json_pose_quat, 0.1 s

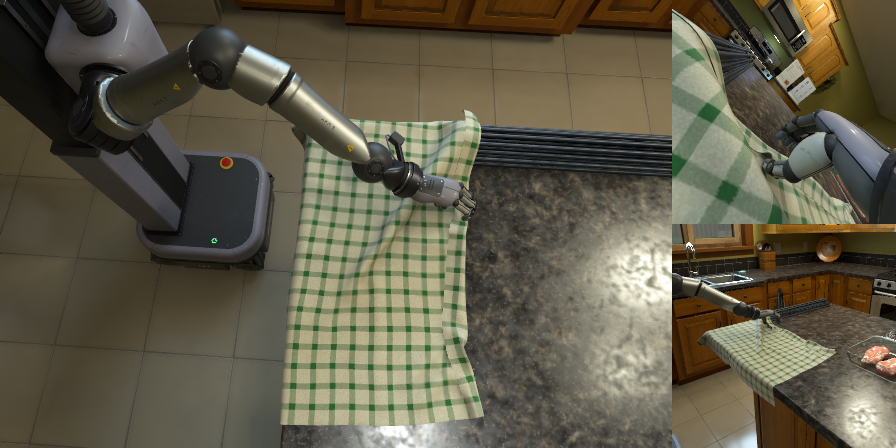R 721 -245 939, 46 -11 -88, 86 -20 47, 32, tips 13 17 104, 18 62 105, 3 62 105, -11 63 103. Camera 519 -581 1767, -2 32 -95, 100 7 0
{"arm": {"position": [0.721, -0.245, 0.939], "rotation": [0.192, 0.759, 0.603, 0.152], "gripper": 0.032, "thumb": [0.013, 0.017, 0.104], "index": [0.018, 0.062, 0.105], "middle": [0.003, 0.062, 0.105], "ring": [-0.011, 0.063, 0.103]}}

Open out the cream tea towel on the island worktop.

{"arm": {"position": [0.723, -0.246, 0.939], "middle": [0.003, 0.061, 0.105]}}
